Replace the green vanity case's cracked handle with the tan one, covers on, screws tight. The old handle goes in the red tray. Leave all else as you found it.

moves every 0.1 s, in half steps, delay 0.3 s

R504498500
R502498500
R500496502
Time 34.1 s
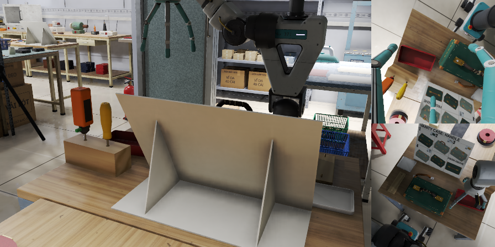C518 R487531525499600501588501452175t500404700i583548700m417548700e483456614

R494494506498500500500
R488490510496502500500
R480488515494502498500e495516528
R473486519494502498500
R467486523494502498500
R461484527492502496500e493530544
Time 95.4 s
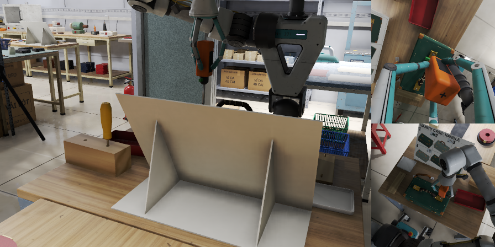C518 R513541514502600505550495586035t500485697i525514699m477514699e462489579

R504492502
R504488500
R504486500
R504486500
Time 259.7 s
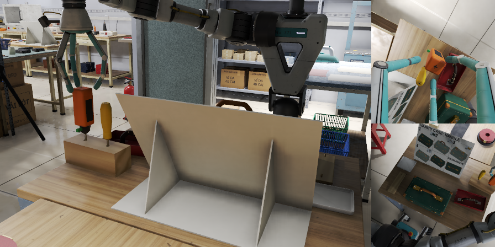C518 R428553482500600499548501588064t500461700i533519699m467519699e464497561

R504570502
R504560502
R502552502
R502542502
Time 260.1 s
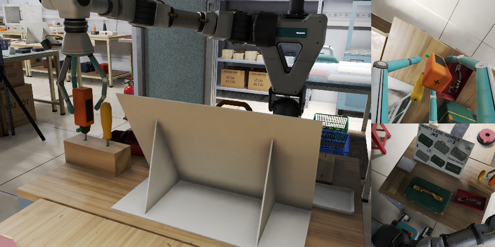C518 R427567482499600499548502588064t500461700i533519699m467519699e462504563

R502534502
R504522500
R504514500
R504506500
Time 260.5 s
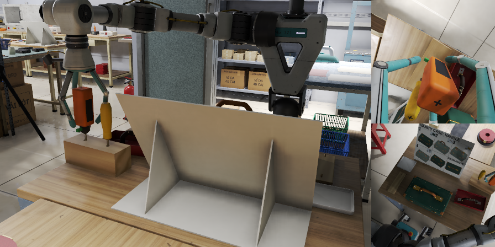C518 R427576482499600499548502588064t500461700i533519699m467519699e461508564

hold
hold
hold
hold
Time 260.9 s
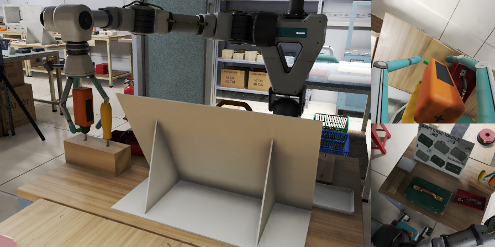C518 R427580482499600499548502588064t500461700i533519699m467519699e461509564

R504498502
R504498504
R506498506
R506496508
R508496508
R508496508
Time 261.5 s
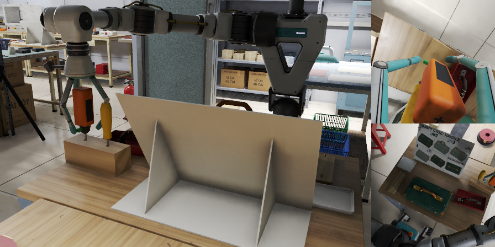C518 R427580482499600499548502588064t500461700i533519699m467519699e461509564

R508496508
R506496508
R506496508
R506496508
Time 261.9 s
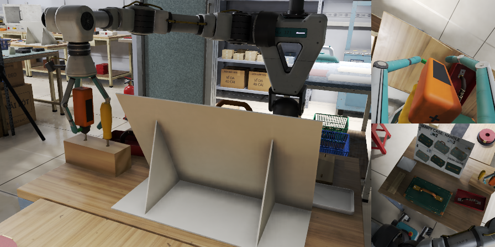C518 R428580484499600499548502588064t500461700i533519699m467519699e460509566

R508498508
R508498510t500502499
R508498510t500503499
R506496510t500505499
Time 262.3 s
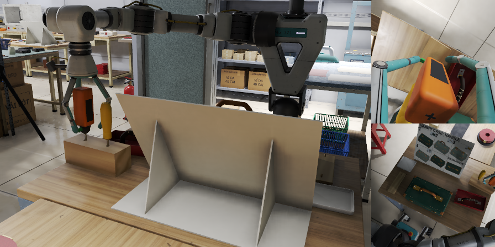C518 R428580484499600498548502588066t500459700i533519699m467519699e460509567

R508496510
Rt500507499
R508496508t500503500
R508496506
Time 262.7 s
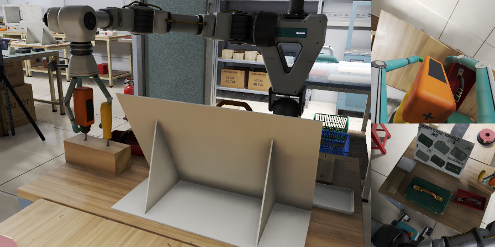C518 R429580486499600499548502588065t500460699i533519699m467519699e460509569

hold
hold
hold
Rt500504500
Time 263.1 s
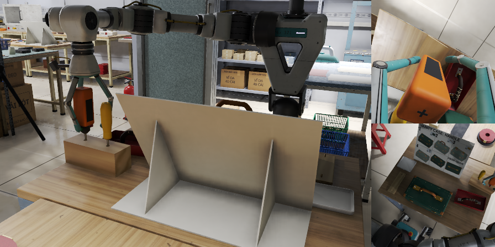C518 R430580487499600498548502588065t500460699i533519699m467519699e459509570

hold
Rt500505500
hold
R502496498
R498494494
R496488488t500505499
R494484484
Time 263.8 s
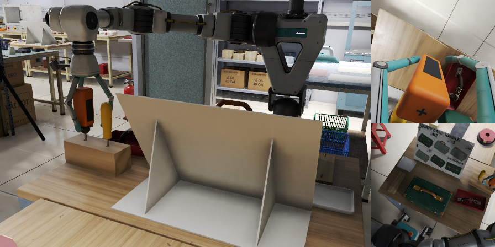C518 R430580487499600498548502588065t500460700i533519699m467519699e459509570

R494474484
R496468488t500499500
R498462492t500497500
R498462496
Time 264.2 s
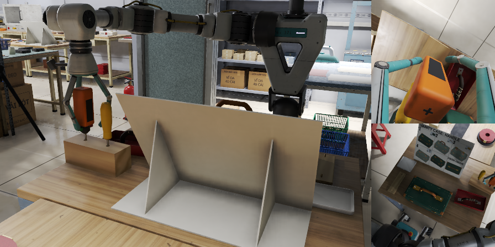C518 R429579485499600499548502588062t500465699i533519699m467519699e460509568

R500466496t500498500
R500472498
hold
hold
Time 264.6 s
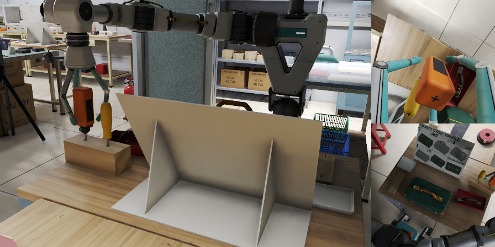C518 R428574483499600499548502588064t500462699i533519699m467519699e461507565

hold
hold
Rt500502500i498499500m502499500
R504496500t500504500i496498500m504498500
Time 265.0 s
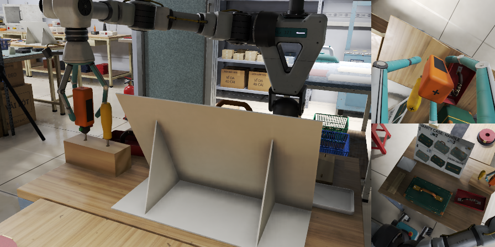C518 R427571483499600499548502588064t500462699i533519699m467519699e461506564

Rt500504500
Rt500504500i496497500m504498500
Rt500504500i496497500m504497500
Rt500504500i496497500
Rt500504500i496498500m504498500
Rt500504500i500501500m504498500
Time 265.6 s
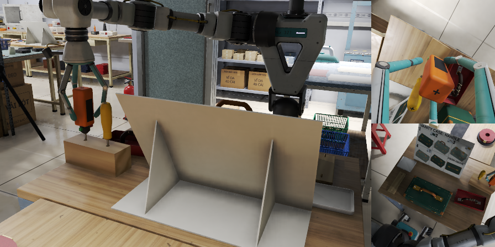C518 R427571483499600499548502588052t500467699i528516699m472517699e461506564

Rt500504500m504498500
Rt500504500m499500500
Rt500504500i499500500m499501500
Rt500504500i499500500
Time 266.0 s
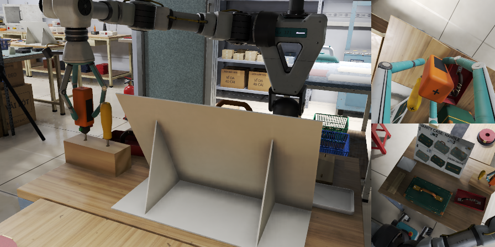C518 R427571483499600499548502588047t500472699i528516700m475515699e461506564

Rt500504500
Rt500504501
Rt500501500i498499500m502499500
Rt500511497i484491496m515491496
Rt500522491i470483489m529483489
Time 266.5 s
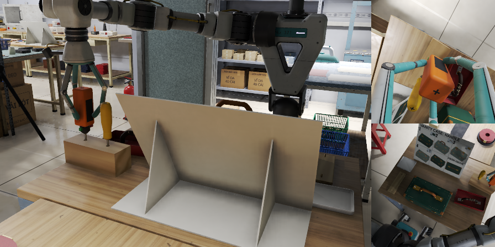C518 R427571483499600499548502588044t500478700i528516700m474515699e461506564

Rt500529488i462478484m537479484
hold
R504496502t500526490
hold
Rm536480485
R504496500
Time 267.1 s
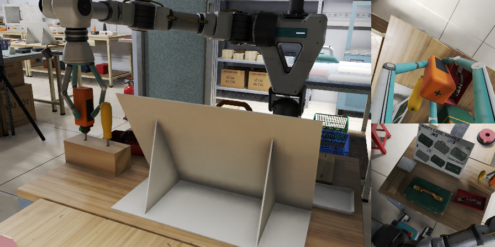C518 R427571483499600499548502588037t500482698i525514699m477513699e461506564

hold
hold
R504496500
R504496500
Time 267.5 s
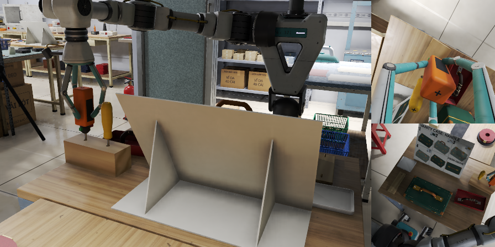C518 R427571482499600499548502588037t500481698i525514699m477513699e462506564

hold
hold
R504496500
hold
Rt500525491i463480485m537480484
R502496500
hold
hold
R504496500
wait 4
R504494500
hold
hold
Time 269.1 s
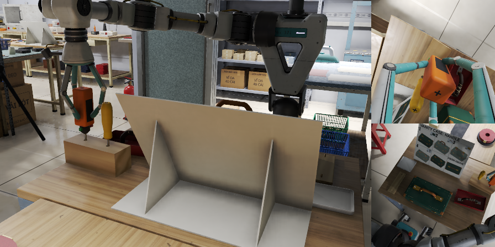C518 R427571482499600499548501588037t500482698i525514699m477513699e462506563

R504490500t500524491i462480484m537480484
R504484500
R504476500
R504466502e504484492
R504454504
R504440504
R504428504
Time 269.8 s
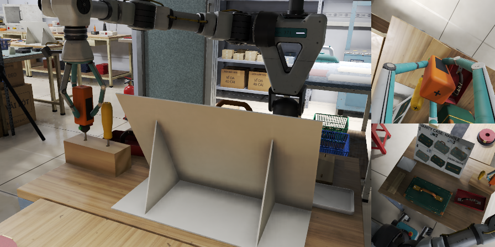C518 R427569482499600499548501588037t500482698i525514699m477513699e462505563

R506418504
R508412506
R514408510
R527412521t500523492m538481483
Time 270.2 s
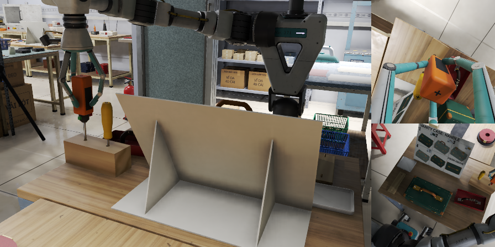C518 R427560482499600499548502588037t500482698i525515699m477513699e463500562

R541420531
R555428542
R563432548
R569438548
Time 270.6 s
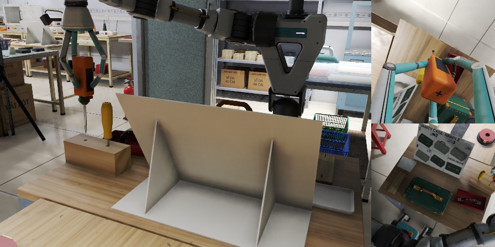C518 R429548484499600498548502588037t500482698i525514699m477513699e464496563

R573446546
R579458542
R587470539502500498500
R593482535
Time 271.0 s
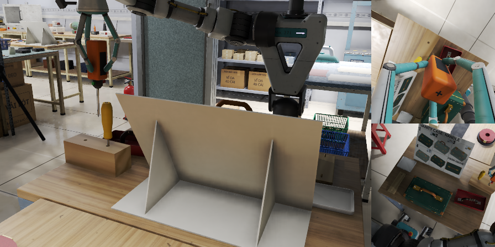C518 R440537491498600498548502588037t500482698i525514699m477513699e462492573

R595490533e495498530
R595492531502500498500
R595492531
R595492529
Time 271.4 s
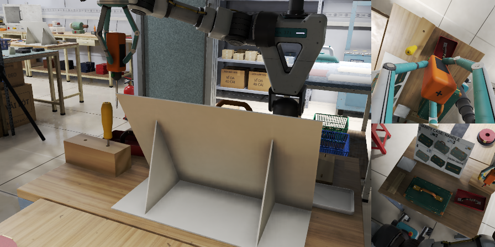C518 R451534496499600499548502588037t500482698i525514699m477513699e461492578

R595492527502500498500
R597490527
R599490529502500498500
R599492531502500498500
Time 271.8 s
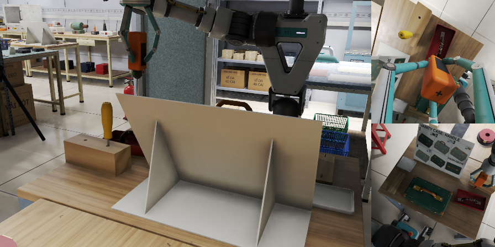C518 R467534501499600499548501588037t500482698i525514699m477513699e461491583

R599494531i461481483m539482483
R597496531502500498500
R597496529502500498500
R597494529e504488498
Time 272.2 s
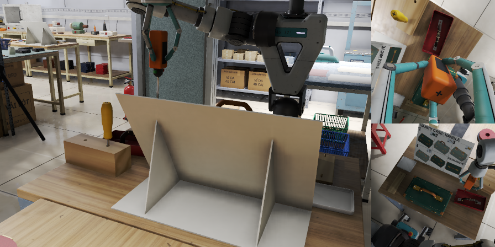C518 R481533505499600500548501588037t500482698i525514699m477513699e461491584

R597494529502500498500
R593494529t500522493m539481483
R587496527502500498500
R575500524
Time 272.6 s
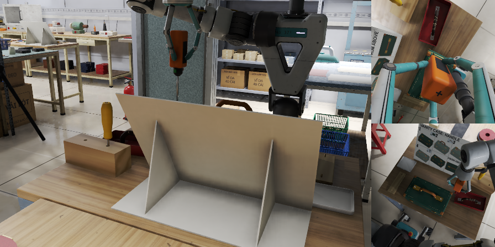C518 R495533509500600500548500588037t500482698i525514699m477514699e461490583

R565506522
R552510518
R540514513
R528512509
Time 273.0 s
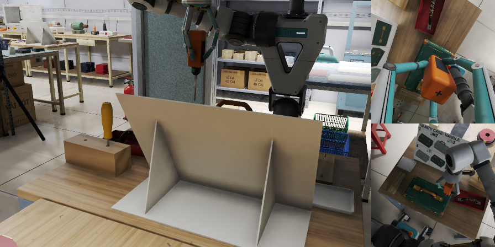C518 R510534514500600501548499588037t500482698i525514699m477513699e462487581

R518508507
R512504504
hold
hold
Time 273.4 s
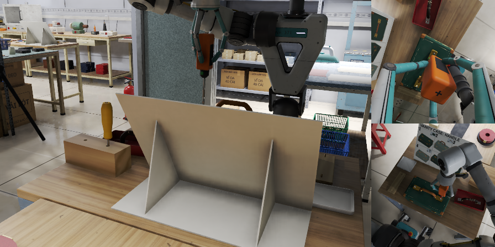C518 R515536515501600501548499588037t500482698i525514699m477513699e462487580

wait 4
R502496502
hold
hold
R502498502
R502500502
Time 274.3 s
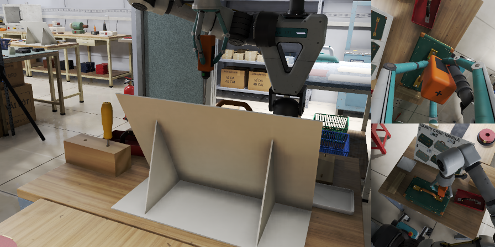C518 R515537515501600501548498588037t500482698i525514699m477513699e462488579

R502504500
R502504500500500498500
R502504500
R502504500
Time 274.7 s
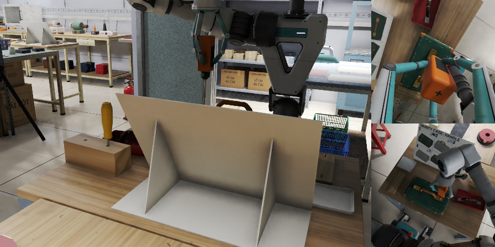C518 R515537516501600501548498588037t500482698i525514699m477513699e462488580

Rt500521493i460482483m539481482
R504500502
hold
hold
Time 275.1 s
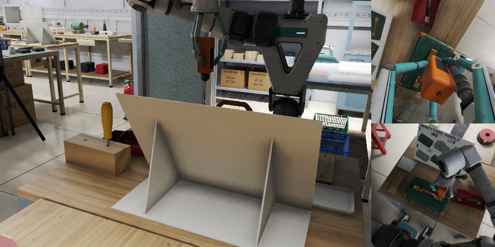C518 R515538515502600501548498588037t500482698i525514699m477513699e462489580

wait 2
R504498500
R504500500
R504504500
R504504500
hold
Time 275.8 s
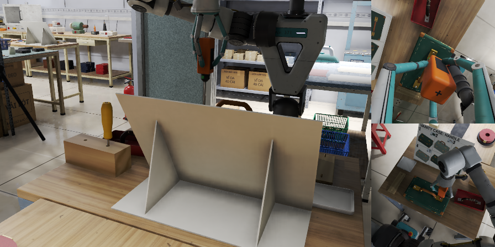C518 R515539516502600501548498588037t500482698i525515699m477513698e462489580

hold
R504498502
hold
hold
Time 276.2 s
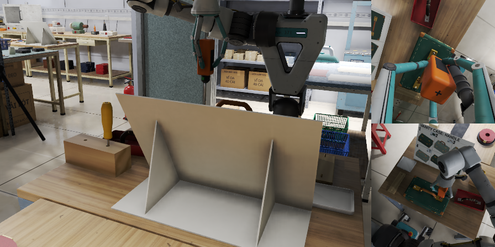C518 R515540515502600501548498588037t500482698i525515699m477513698e462489580

Rt500521494m540483482
hold
R502502500
R502506500
R502508500
hold
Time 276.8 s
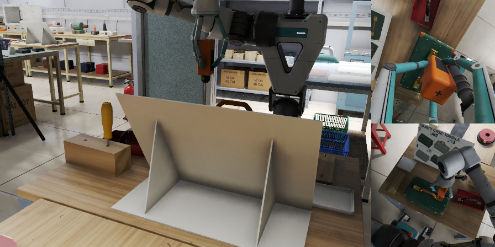C518 R515540516502600501548498588037t500482698i525515699m477513698e462490580

R502510502
hold
hold
hold
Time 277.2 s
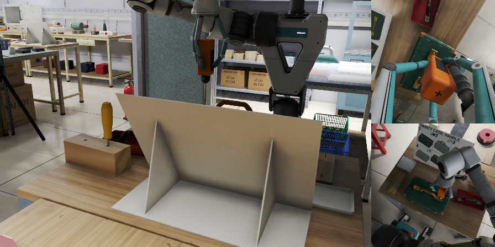C518 R515540515502600501548498588037t500482698i525514699m477513698e461490580

R502510500
hold
hold
hold
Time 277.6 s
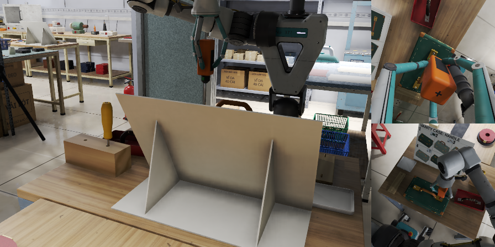C518 R515540516502600501548498588037t500482698i525514698m477513698e461490580

hold
hold
hold
hold
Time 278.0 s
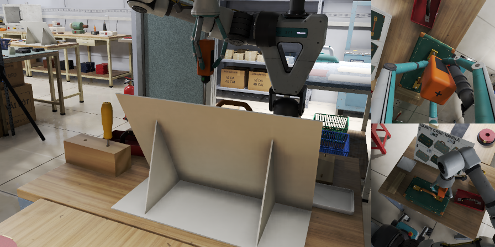C518 R515541515502600501548498588037t500482698i525514698m477513698e461490580

hold
R502510502
hold
hold
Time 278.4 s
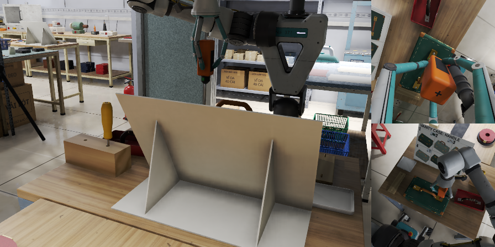C518 R515541515502600501548498588037t500482698i525514698m477513698e461490580

hold
R504510500
hold
hold
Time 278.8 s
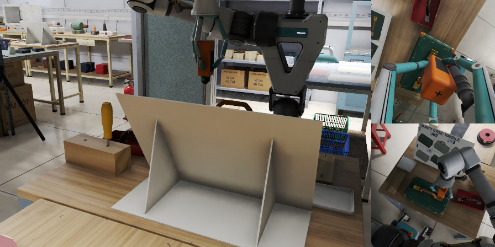C518 R515541516502600501548498588037t500482698i525514698m477513698e461490580

R502510502
hold
Rt500520494i457485483m537479483
Rt500518494i451493482m529471484
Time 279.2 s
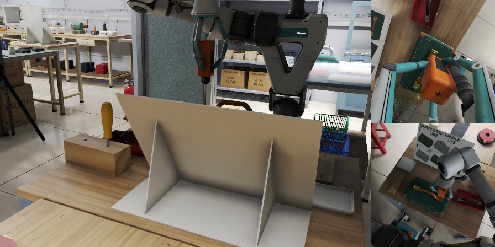C518 R515541515502600501548498588037t500482698i526514698m478514698e461490580

Rt501515496i445503483m519461486
Rt501508498i442514484m510452486
Rt501507498i448519487m508447484
R496504500504498502500t502509498i448521489m507447485
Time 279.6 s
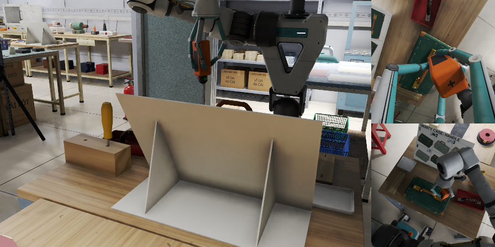C518 R516542516502600501547498588035t500491695i533490694m502529693e461490580

R496502500504484504500t502510497i449522490m506447486
R496502500504476504500t502511496i450523490m505447486
R496502498502480504500t502512496m505447487
Rt502513495i450523489m505448486
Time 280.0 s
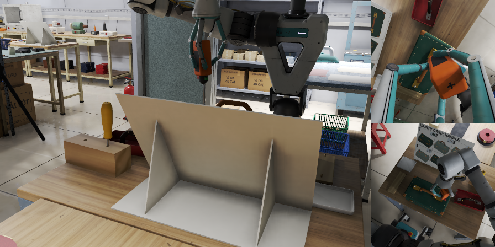C518 R516542516503600500544498590034t500490695i531489693m501528693e461491581

R498502500t502513495m505449487
Rt502514495i449523489
Rt502514495
Rt502514495
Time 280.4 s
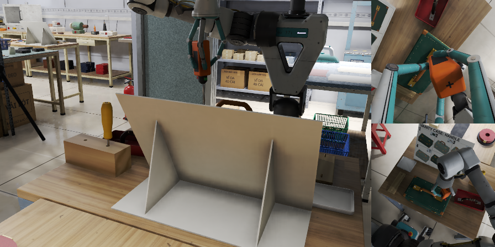C518 R515542515502600501535498594033t500490695i531489694m499526694e461491580

R500502500502494502500t502515495
R502502500502480502500t502515494
R502502500502472504500t502515494m505449487
Rt502515494
Rt502516494
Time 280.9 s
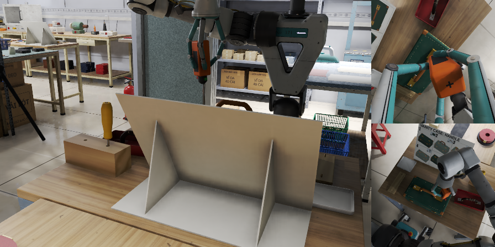C518 R515542515503600501532498595033t500490695i530489694m498525694e461491580

R502504500500494502500t502517494m507451487
Rt502517494
Rt502516494
Rt502515494
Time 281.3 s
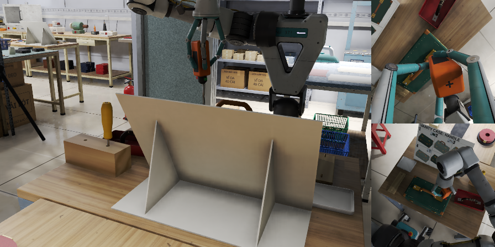C518 R515542515501600502522498598032t500489695i530488695m497524694e461491579

Rt503515494i452526490
R498502502t503515494i453527491
R500502502500498504500t503515494
R500500502500484504500t503515494m503448488
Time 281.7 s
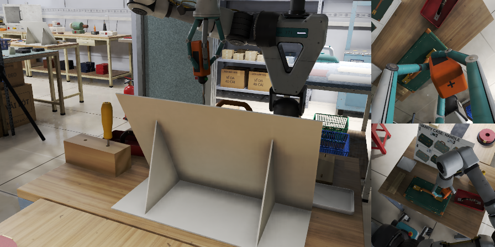C518 R515542515502600502520498598032t500491695i528486692m500527693e461492579

R500500500500476504500t503515494
Rt503515494
Rt503515494
Rt502516494
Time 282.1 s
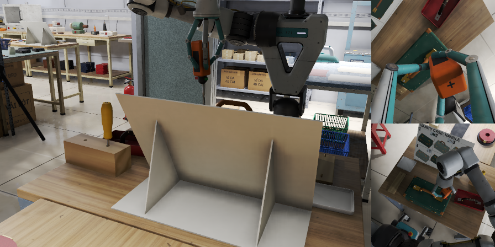C518 R515542515502600502513498599032t500490695i527487693m499526694e461492579

Rt502516494
Rt502516493
Rt502516493
Rt502516493
R504500502t502516494
R506498502t502516494
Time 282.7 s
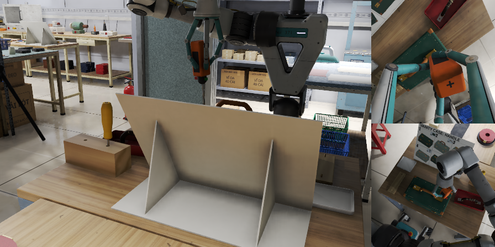C518 R515542515502600502509498600031t500490695i528487693m498525694e461492578

R508498502t502516494
R508498500t502516494
Rt502516493
Rt502516493
Rt502516493
Rt502516494
